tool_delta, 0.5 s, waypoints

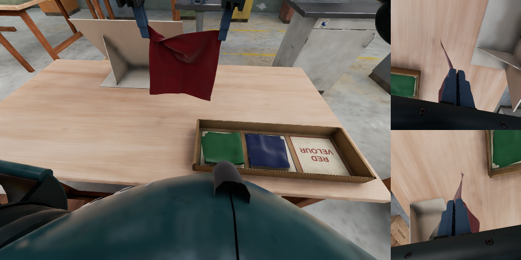R 75 156 454, -9 99 11, -8 10 -99, 2. L -140 156 472, 1 99 11, 9 -11 99, 2. Base. Head 10 52. Camera 440, 0 79 62, 100 0 0

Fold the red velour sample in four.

R417477525516485498501 L588523514484500500501 B500500500 E499500
